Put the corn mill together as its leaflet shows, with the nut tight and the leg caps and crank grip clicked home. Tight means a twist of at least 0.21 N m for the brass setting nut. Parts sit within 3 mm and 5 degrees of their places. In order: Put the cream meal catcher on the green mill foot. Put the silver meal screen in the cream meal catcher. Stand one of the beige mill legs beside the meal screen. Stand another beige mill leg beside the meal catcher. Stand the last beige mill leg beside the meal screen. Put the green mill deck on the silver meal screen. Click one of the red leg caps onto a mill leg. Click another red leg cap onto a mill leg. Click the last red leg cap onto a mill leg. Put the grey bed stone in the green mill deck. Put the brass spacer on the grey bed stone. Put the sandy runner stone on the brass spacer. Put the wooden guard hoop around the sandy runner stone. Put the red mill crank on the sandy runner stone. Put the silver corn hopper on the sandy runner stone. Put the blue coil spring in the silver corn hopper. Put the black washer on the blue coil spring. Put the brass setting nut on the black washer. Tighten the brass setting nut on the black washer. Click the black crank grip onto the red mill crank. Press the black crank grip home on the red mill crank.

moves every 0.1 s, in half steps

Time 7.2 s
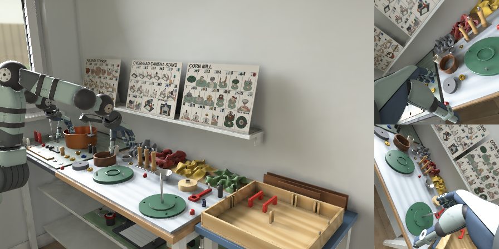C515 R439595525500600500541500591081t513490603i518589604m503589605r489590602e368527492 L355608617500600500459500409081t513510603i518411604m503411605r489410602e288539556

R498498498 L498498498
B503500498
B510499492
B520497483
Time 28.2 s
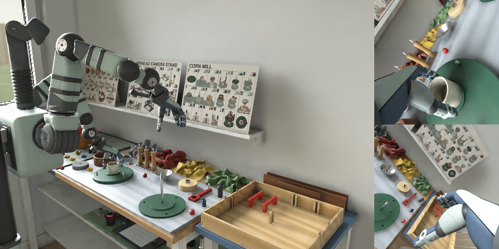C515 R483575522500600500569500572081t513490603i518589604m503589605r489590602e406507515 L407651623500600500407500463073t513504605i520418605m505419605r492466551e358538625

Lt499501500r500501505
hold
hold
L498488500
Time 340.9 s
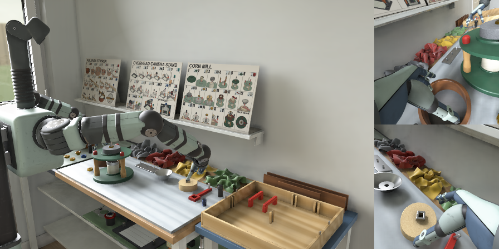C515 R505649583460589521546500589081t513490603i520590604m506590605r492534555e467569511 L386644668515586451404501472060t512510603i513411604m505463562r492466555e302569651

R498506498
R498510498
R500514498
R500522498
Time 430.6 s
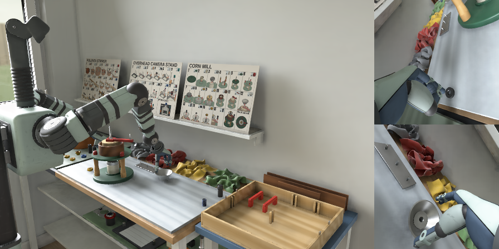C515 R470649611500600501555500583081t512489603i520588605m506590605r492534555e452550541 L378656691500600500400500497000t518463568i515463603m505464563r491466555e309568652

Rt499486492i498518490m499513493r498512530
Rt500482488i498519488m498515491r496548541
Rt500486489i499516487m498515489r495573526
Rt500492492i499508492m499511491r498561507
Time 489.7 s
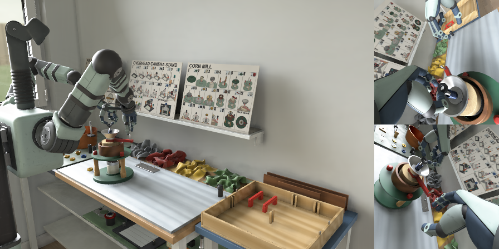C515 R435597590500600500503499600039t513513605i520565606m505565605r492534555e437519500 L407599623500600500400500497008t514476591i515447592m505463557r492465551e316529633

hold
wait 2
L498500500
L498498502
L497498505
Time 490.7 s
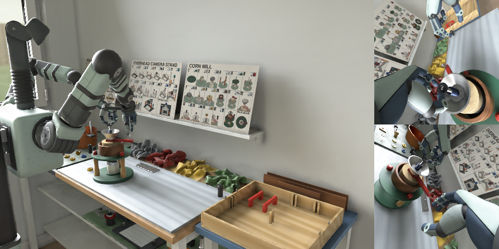C515 R435597590500600500503500600039t513513605i520565606m505565605r492534555e437519500 L407599625500600500400500497008t514476591i515447592m505463557r492465551e316529634

hold
L498500498
L498502498
L498504498e505508507
L500504498
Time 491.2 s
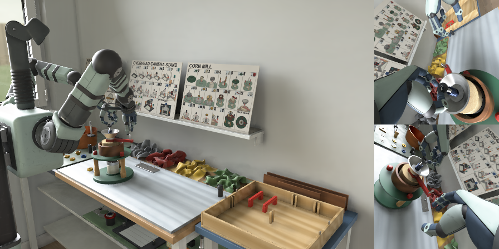C515 R435597590500600501503499600039t513513605i520565606m505565605r492534555e437519500 L407600625500600500400500497008t514476591i515447592m505463557r492465551e316530634

L498504498
L498504498
L498506498
L500506498
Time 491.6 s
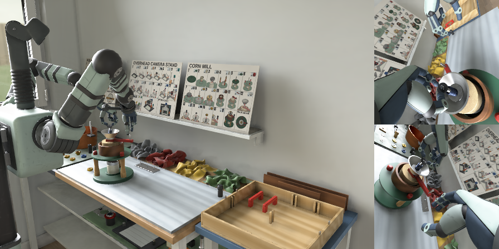C515 R435597590500600500503500600039t513513605i520565606m505565605r492534555e437519500 L407601625500600500400500497008t514476591i515447592m505463557r492465551e316530635

L500506498
L498506498
L498506498
L497508496
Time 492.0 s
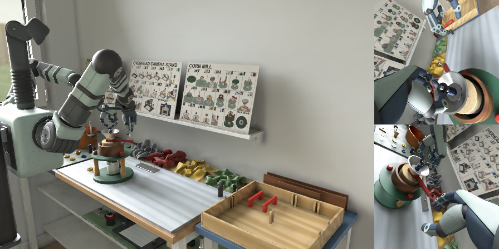C515 R435597590500600500503500600039t513513605i520565606m505565605r492534555e437519500 L407602625500600500400500497008t514476591i515447592m505463557r492465551e317531635

L497508496
L498508498
L498506498
L498506498
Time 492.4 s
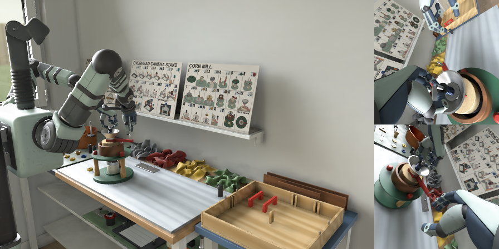C515 R435597590500600500503500600039t513513605i520565606m505565605r492534555e437519500 L407604625500600500400500497008t514476591i515447592m505463557r492465551e317531636

L498504498
L498504498
hold
L498502498
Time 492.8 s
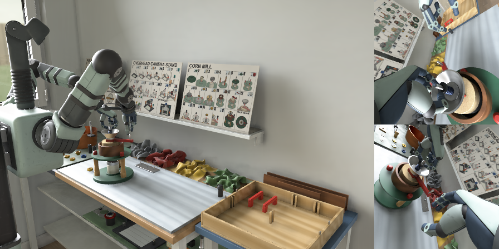C515 R435597590500600501503499600039t513513605i520565606m505565605r492534555e437519500 L407605625500600500400500497008t514476591i515447592m505463557r492465551e317532636

L498498498
hold
hold
hold
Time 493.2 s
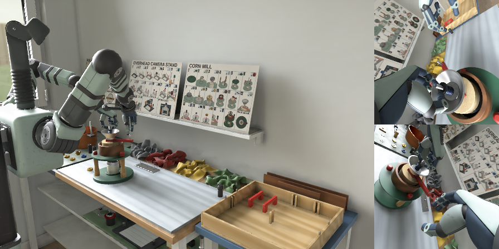C515 R435597590500600500503500600039t513513605i520565606m505565605r492534555e437519500 L407605625500600500400500497008t514476591i515447592m505463557r492465551e317532636

hold
hold
Lt500499500i500502499
Lt500499500i500501500
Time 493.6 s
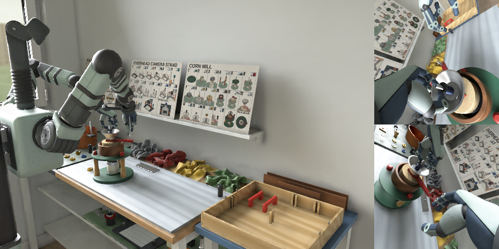C515 R435597590500600500503500600039t513513605i520565606m505565605r492534555e437519500 L407605625500600500400500497008t514476591i515447592m505463557r492465551e317532636

Lt500501500i500499500
hold
Lt500502500i500498500
L500500498t500503500i500495500m500500502r500500501
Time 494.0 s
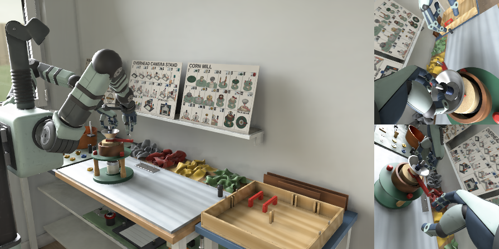C515 R435597590500600501503499600039t513513605i520565606m505565605r492534555e437519500 L407605625500600500400500497010t514477591i515446592m505463557r492465551e317532636

Lt500507501i499493500m500501503r500501503
Lt500507500i499492499m500501504r500501504
Lt500504500m500500503
Lm500500502r500500502
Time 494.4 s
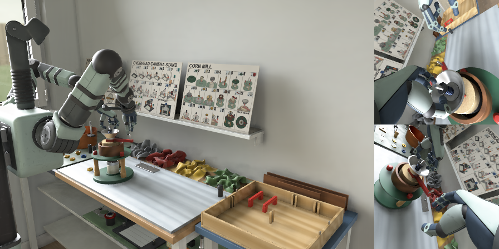C515 R435597590500600500503500600039t513513605i520565606m505565605r492534555e437519500 L407605625500600500400500497021t514484591i514437591m505464561r492466555e317532636

hold
Lm500500501
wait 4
L498486498t499501500i499499500
L498474498t499502500
L498456498t499504500i499496500
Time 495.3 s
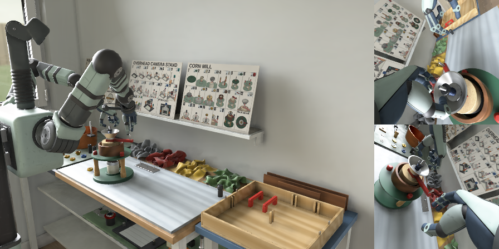C515 R435597590500600500503500600039t513513605i520565606m505565605r492534555e437519500 L407602625500600500400500497022t513485591i513436591m505463562r492466555e317531635

L492448499t500502500i500499500
L469452511t500503500i500497500
L443466524
L424484531t499502500
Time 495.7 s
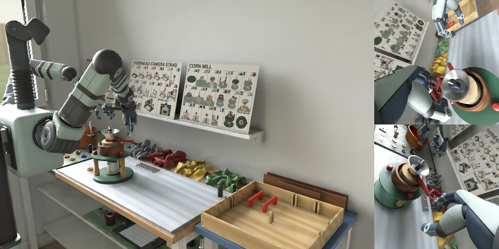C515 R436597590500600501503499600039t513513605i520565606m505565605r492534555e437519500 L399593628500600500400500497027t513488591i513433591m505463562r492466555e308529633

L416498534t500501500
L424514531500492500500
L435528525500484502500e443540509
L447542521500476502500e459548519
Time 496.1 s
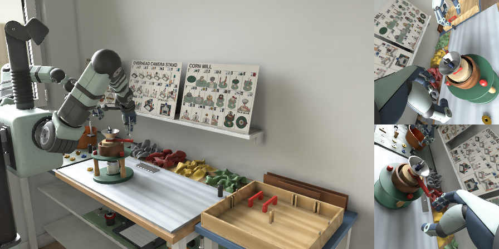C515 R435597590500600500503500600039t513513605i520565606m505565605r492534555e437519500 L384597634500600500400500490028t513489591i513433591m505463562r492466555e293536634

L455554520500468500500e469548519
L459558519500466500500e476538514
L460560519500466502500e481532509
L464560516500466500500e489526510
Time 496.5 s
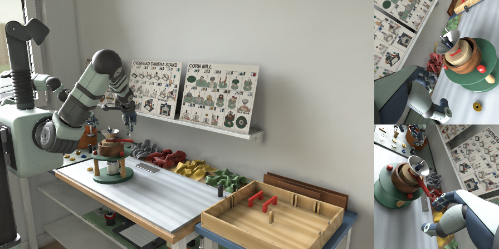C515 R435597590500600500503500600039t513513605i520565606m505565605r492534555e437519500 L376609639500600499406500467028t513489591i513433591m505463562r492466555e287545638

L469564511502468500500e496524513
L479572506502480500500
L488582502
L498586500
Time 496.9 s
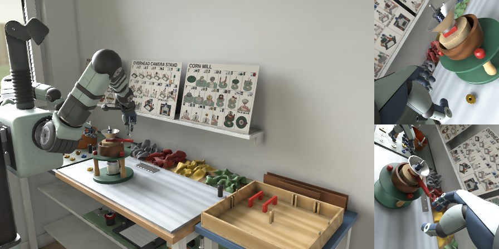C515 R435597590500600500503500600039t513513605i520565606m505565605r492534555e437519501 L372625641500600500411500455028t513489591i513433591m505463562r492466555e287551641

L502588500
L502588500
L500584500
L500576498
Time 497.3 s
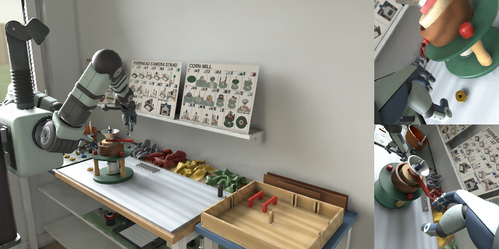C515 R435597590500600500503500600039t513513605i520565606m505565605r492534555e437519501 L373643641500600500410500455028t513489591i513433591m505463562r492466555e291559645

L499564496
L500550498
L500534498
L498518498
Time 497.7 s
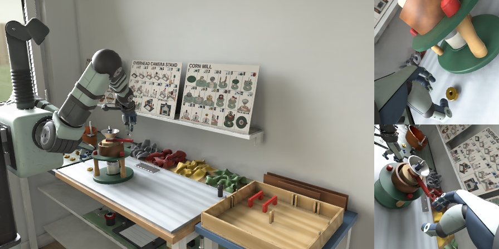C515 R435597590500600500503500600039t513513605i520565606m505565605r492534555e437519501 L373653641500600500410500456028t513489591i513433591m505463562r492466555e294564648

hold
hold
hold
hold
L502498498
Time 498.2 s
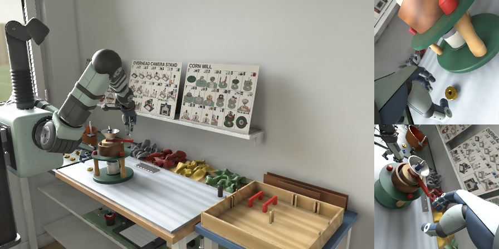C515 R435597590500600500503500600039t513513605i520565606m505565605r492534555e437519500 L373653641500600500410500456028t513489591i513433591m505463562r492466555e294565648

hold
L502498498
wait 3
Li500499502m500500501
Lt501504506i500494508m500499510
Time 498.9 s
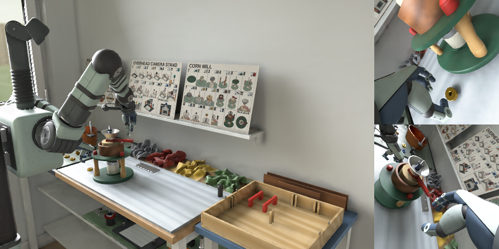C515 R435597590500600500503500600039t513513605i520565606m505565605r492534555e437519500 L373653641500600500410500456028t513489591i513433592m505463562r492466555e295565648

Lt502511512i502486513m499489529
Lt501518512i504483511m499463540
Lt500517507i506486505m500451532
Lt499512501m501459515
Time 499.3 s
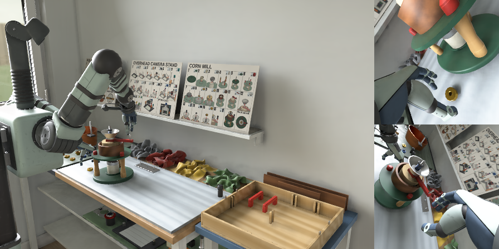C515 R435597590500600500503500600039t513513605i520565606m505565605r492534555e437519500 L373653641500600500410500456069t514505604i517414605m504434603r492466555e295565648

Lt498505499i503497499m501476502
hold
hold
hold
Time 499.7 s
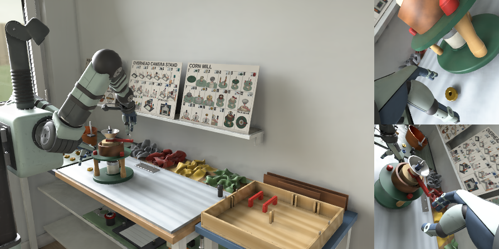C515 R435597590500600500503500600039t513513605i520565606m505565605r492534555e437519500 L373653641500600500410500456081t512510603i519414605m505411605r492466555e295565648

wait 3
L499500496t500497501i501500500m501504500
L499504496t500493501m501502500
L499506496t500490501i500503500m500505500
L500508498t500491501i500504500m500506500
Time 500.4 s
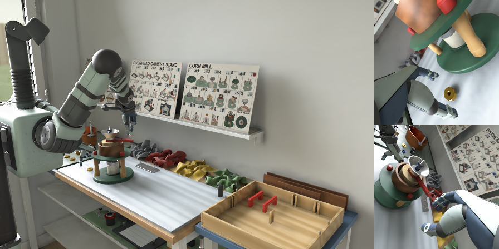C515 R435597590500600500503500600039t513513605i520565606m505565605r492534555e437519500 L373654641500600500410500456074t513502604i520418606m505414605r492466555e295565648

L499510496t500491500i500506499m500509500
L499510496t500490500i500505498m500510500
L499510496t500494500m500511500
L498510498t500494500i500504499m500511500
